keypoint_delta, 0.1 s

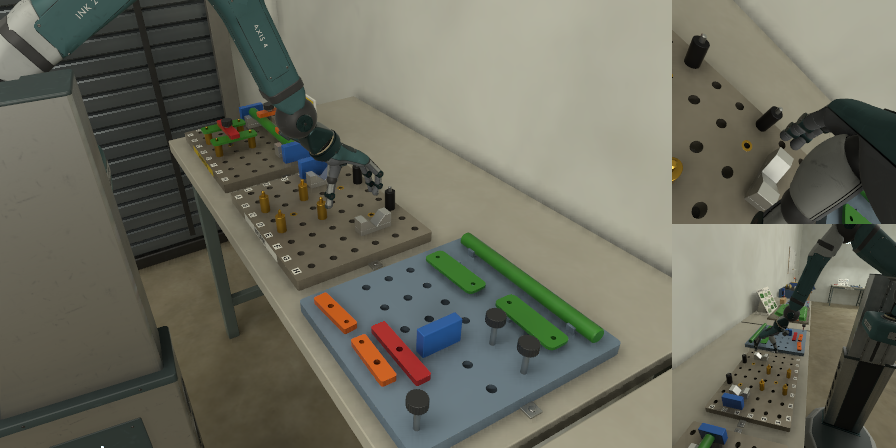R 0 569 987, 0 100 0, 88 0 48, 93, tips 15 -7 124, 24 101 126, 7 101 125. Base. Camera 1529, -3 54 84, 100 6 0

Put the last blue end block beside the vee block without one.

R500500500t500500500i500500499m500501500 B436500503
